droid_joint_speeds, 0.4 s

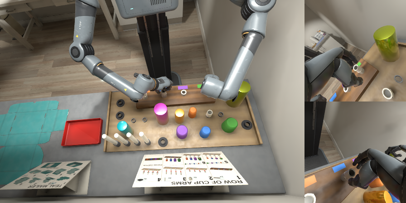R joints 35 35 -61 85 -93 64 100, 377 14 131, 0 1 -100, -47 88 1, 41, tips 16 17 123, 26 75 125, 6 74 124, -13 41 61. L joints 56 54 -77 76 -92 102 10, 448 258 177, 0 -2 -100, 92 -40 0, 50, tips 17 -14 123, 27 -80 124, 6 -81 125, -13 -40 67. Torso joints 820. Base. Camera 848 23 948, -44 -9 -89, 9 99 -14

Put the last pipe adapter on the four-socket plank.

[-0.25, 0.73, 0.42, 0.69, 0.02, -0.30, 0.89, 0.56, 0.002, 0.003, 0.000, 0.000, 0.000, 0.000, 0.000, 0.000, 0.000, 0.001, 0.000, 0.007, 0.15, -0.64, -0.18, -1.03, -0.33, -0.13, -0.85, 0.48, 0.000, 0.000, 0.000, 0.000, 0.000, 0.000, 0.000, 0.000, 0.000, 0.000, 0.000, 0.000, 0.000, 0.000, 0.000, 0.000]
